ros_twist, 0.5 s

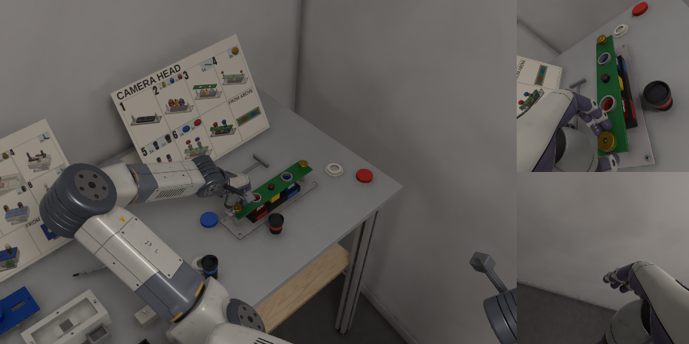R 519 42 274, 0 0 -100, 100 0 0, 96, tips 15 -12 123, 21 106 124, 4 106 125, -13 107 122, -28 104 102. L 194 639 79, -1 0 -100, -73 -68 1, 30, tips 15 -24 125, 24 -69 125, 7 -69 125, -10 -40 64, -22 -40 58. Base. Camera -17 -206 1097, 21 67 -72, 95 -30 0

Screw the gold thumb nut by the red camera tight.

right_twist: {linear: {x: 0.000, y: 0.000, z: 0.000}, angular: {x: 0.00, y: 0.00, z: 0.00}}
right_gripper: {position: 0.096}
right_thumb: {thumb_x: 0.000, thumb_y: 0.000, thumb_z: 0.000}
right_index: {index_x: 0.000, index_y: 0.000, index_z: 0.000}
right_middle: {middle_x: 0.000, middle_y: 0.000, middle_z: 0.000}
right_ring: {ring_x: 0.000, ring_y: 0.000, ring_z: 0.000}
right_little: {little_x: 0.000, little_y: 0.000, little_z: 0.000}
left_twist: {linear: {x: 0.002, y: 0.000, z: 0.002}, angular: {x: 0.00, y: 0.00, z: 1.29}}
left_gripper: {position: 0.030}
left_thumb: {thumb_x: 0.000, thumb_y: 0.000, thumb_z: 0.000}
left_index: {index_x: 0.000, index_y: 0.000, index_z: 0.000}
left_middle: {middle_x: 0.000, middle_y: 0.000, middle_z: 0.000}
left_ring: {ring_x: 0.000, ring_y: 0.000, ring_z: 0.003}
left_little: {little_x: 0.001, little_y: 0.003, little_z: 0.004}
cmd_vel: {linear: {x: 0.000, y: 0.000}, angular: {z: 0.000}}
